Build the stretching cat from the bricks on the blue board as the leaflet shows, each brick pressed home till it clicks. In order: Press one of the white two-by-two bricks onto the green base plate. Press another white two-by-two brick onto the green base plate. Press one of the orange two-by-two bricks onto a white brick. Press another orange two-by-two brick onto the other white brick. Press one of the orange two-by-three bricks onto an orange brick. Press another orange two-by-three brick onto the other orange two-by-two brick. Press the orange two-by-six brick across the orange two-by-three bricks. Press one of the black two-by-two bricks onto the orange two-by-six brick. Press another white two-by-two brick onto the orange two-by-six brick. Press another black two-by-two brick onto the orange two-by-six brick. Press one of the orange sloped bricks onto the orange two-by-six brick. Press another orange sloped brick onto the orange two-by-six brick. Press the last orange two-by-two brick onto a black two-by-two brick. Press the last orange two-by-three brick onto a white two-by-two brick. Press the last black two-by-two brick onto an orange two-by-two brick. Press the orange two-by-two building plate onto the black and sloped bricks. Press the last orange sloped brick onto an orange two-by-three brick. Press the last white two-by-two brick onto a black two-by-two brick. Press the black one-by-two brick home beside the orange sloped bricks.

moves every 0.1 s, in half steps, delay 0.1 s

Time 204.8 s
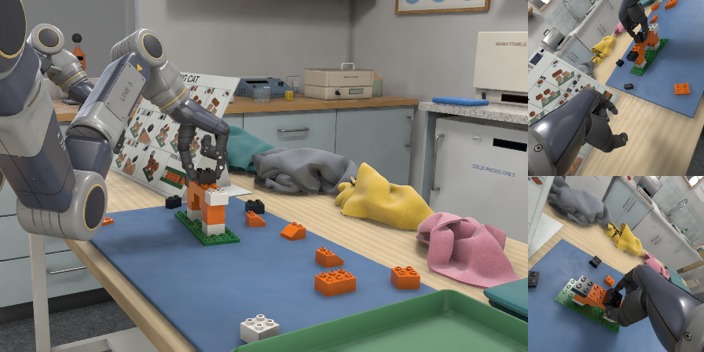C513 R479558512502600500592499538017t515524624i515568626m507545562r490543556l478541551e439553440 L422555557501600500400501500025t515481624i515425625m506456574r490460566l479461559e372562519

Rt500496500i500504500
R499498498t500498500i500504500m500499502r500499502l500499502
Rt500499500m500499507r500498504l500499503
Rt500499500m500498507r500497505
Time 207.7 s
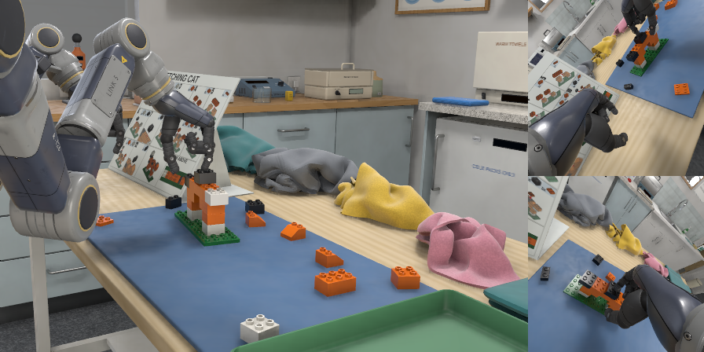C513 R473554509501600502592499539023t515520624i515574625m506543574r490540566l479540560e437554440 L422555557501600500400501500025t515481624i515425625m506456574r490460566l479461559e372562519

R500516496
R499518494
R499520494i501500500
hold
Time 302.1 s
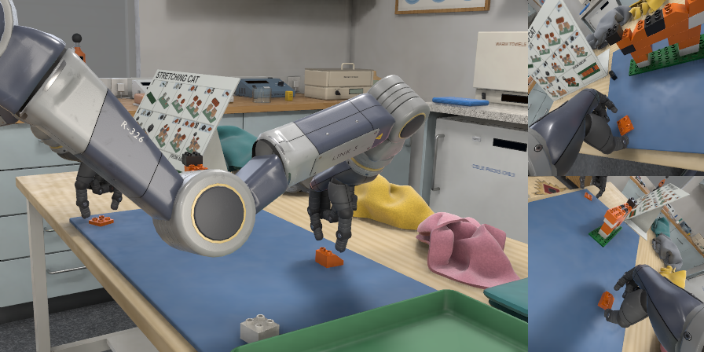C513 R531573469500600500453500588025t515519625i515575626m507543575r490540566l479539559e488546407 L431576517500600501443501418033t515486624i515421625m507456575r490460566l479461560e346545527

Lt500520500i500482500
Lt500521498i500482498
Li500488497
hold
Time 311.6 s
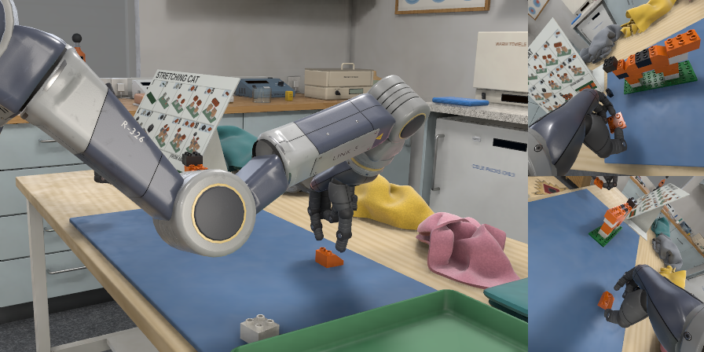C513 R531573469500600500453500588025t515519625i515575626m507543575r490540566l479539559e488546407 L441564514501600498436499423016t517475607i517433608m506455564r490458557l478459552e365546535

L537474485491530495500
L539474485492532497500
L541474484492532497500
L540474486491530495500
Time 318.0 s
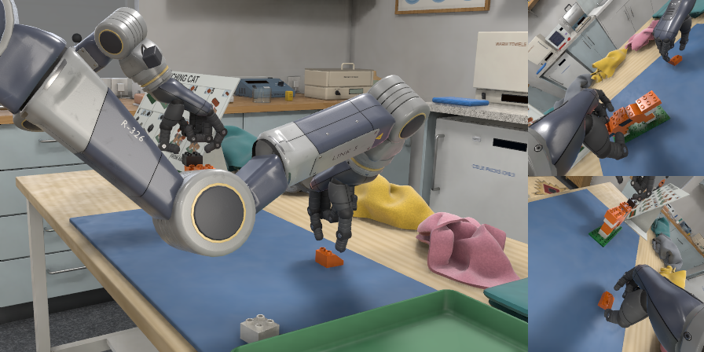C513 R531573469500600500453500588025t515519625i515575626m507543575r490540566l479539559e487546407 L473549510501600498408500461027t516482607i516424608m506456574r490460566l479461560e393532546

L494498496
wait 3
Lt501500501i500499502
Lt501505509i498492510
Lt502515516i498481516
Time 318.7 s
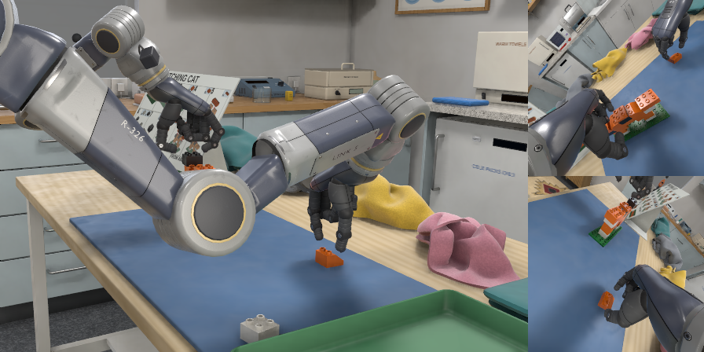C513 R531573469500600500453500588025t515519625i515575626m507543575r490540566l479539559e487546407 L472549510500600500408500461028t516483607i516423609m506456574r490460566l479461560e394532546

Lt498524514i500476512
Lt498522507i501483504
Lt500513501i501492499
Lt499505499
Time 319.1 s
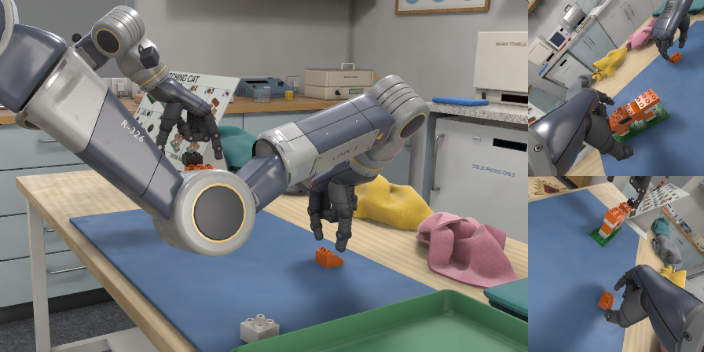C513 R531573469500600500453500588025t515519625i515575626m507543575r490540566l479539559e487546407 L472549510500600500408500461065t516506624i515396624m506456574r490460566l479461560e394532546

Lt499502499
hold
hold
Lt500495502i500503501
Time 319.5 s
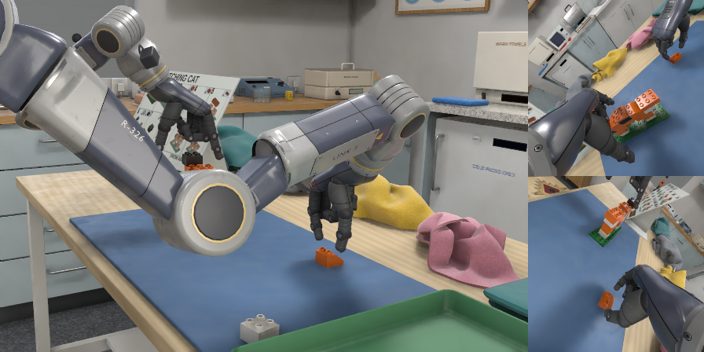C513 R531573469500600500453500588025t515519625i515575626m507543575r490540566l479539559e487546407 L472549510500600500408500461070t515512623i515398625m506456574r490460566l479461560e394532546

Lt500484502i500511501
Lt500484501i500511500
Li500509499
Lt500492499i500509499
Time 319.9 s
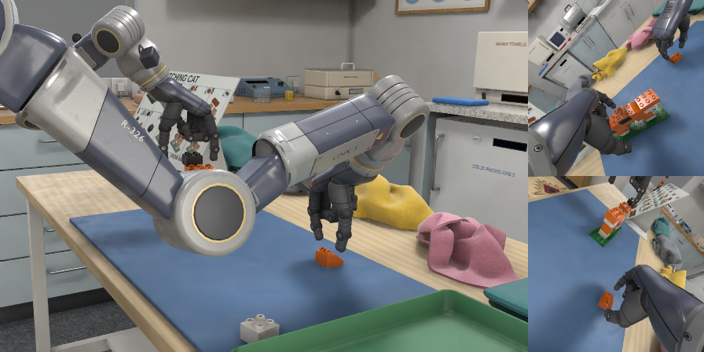C513 R531573469500600500453500588025t515519625i515575626m507543575r490540566l479539559e487546407 L472549510500600500408500461048t515496625i515409626m506456574r490460566l479461560e394532546

Lt500488500i500512500
Lt500487500i500513500
Lt500497500i500503500
Li500501500
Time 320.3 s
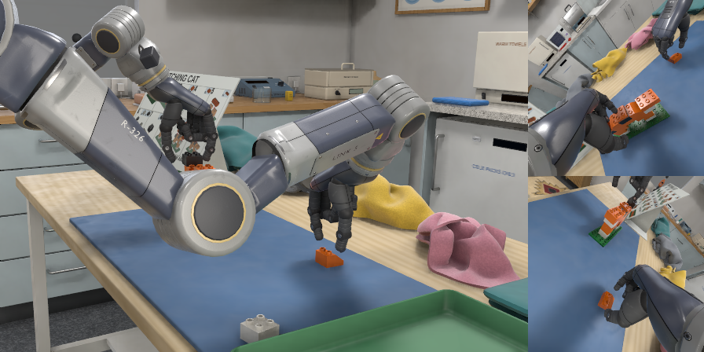C513 R531573469500600500453500588025t515519625i515575626m507543575r490540566l479539559e487546407 L472549510500600500408500461031t515485624i515422625m506456574r491460566l479461560e394532546

Lt500498500i500503500
hold
Lt500495500
Li500503500
Lt500499500i500501500
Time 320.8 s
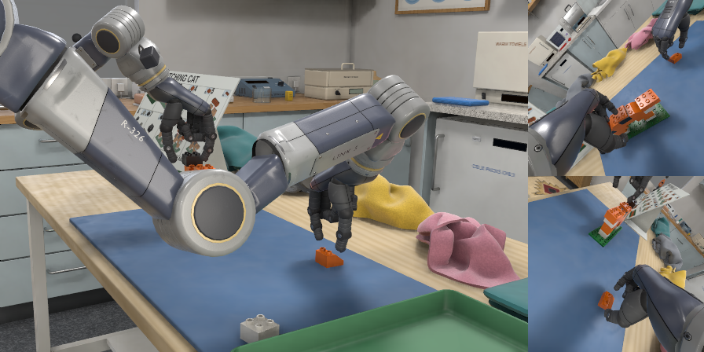C513 R531573469500600500453500588025t515519625i515575626m507543575r490540566l479539559e487546407 L472549510500600500408500461026t515482624i515426625m506456574r490460566l479461560e394532546

Lt500499500
Li500499500
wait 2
L499500498
L501506497
L501510497
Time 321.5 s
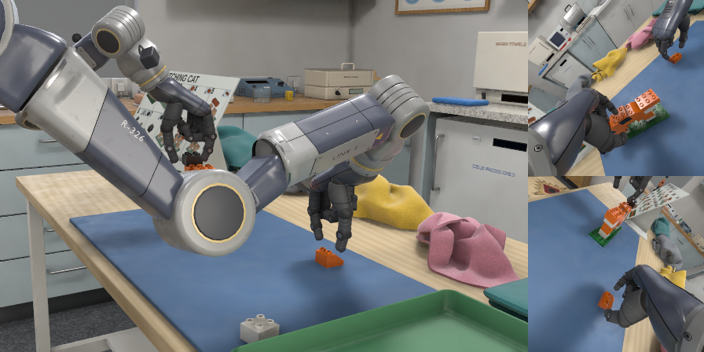C513 R531573469500600500453500588025t515519625i515575626m507543575r490540566l479539559e487546407 L473550509500600500408500461024t515480624i515426625m506456574r491460566l479461560e394532546

L499512498
L500512500
L497512499
L497514499
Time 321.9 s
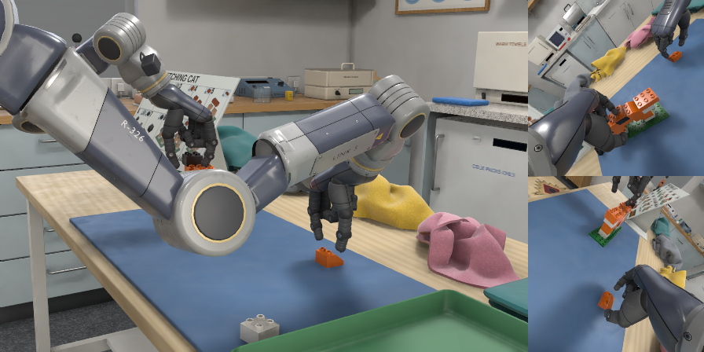C513 R531573469500600500453500588025t515519625i515575626m507543575r490540566l479539559e487546407 L473552509500600500408500461024t515480624i515427625m506456574r490460566l479461560e393533545

L497514499
L497514499
Li499499501
L497514499
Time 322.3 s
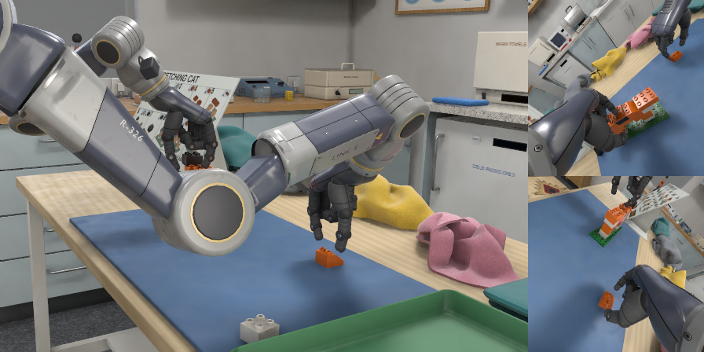C513 R531573469500600500453500588025t515519625i515575626m507543575r490540566l479539559e487546407 L473553509502600500408502461023t515480624i515427625m506456574r490460566l479461560e392534545

hold
L496516500
Li500498501
Li500497501
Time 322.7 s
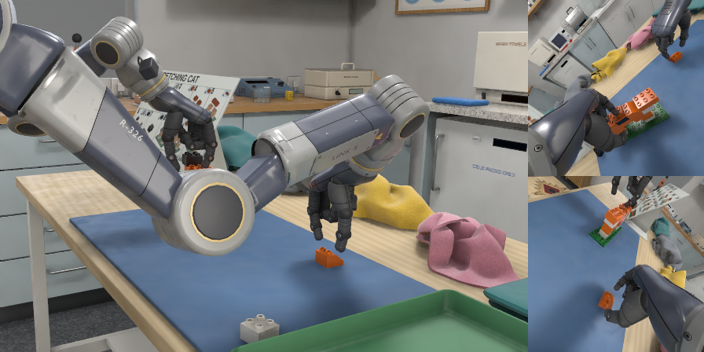C513 R531573469500600500453500588025t515519625i515575626m507543575r490540566l479539559e487546407 L473553509503600500408503461023t515480624i515428625m506456574r490460566l479461560e392535545

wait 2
L497502499
L497488499499500507500i500496501
L496476502
L489468505i500501500
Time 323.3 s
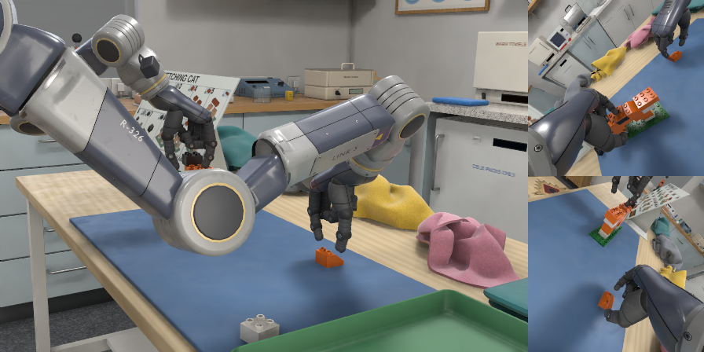C513 R531573469500600500453500588025t515519625i515575626m507543575r490540566l479539559e488546407 L473552510501600500408501461025t515480624i515425626m506456574r490460566l479461560e393534545

L477472517500492500500i500502499
L465484533500482500500
L451494548501474502500e454500505
L444500560500470500500t500501500
